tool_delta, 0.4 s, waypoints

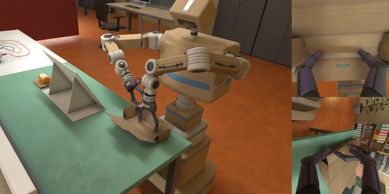R 14 624 1028, 53 61 -59, 41 -79 -46, 49, tips 0 -34 146, 0 32 146. L 47 678 915, 0 100 -1, -67 0 74, 97, tips 0 57 146, 0 -57 146. Base. Camera 695, 3 49 87, 100 -6 0

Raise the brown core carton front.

R490504497501500500493t500507499i500500500 L499499509500499500496t500500501i500503502
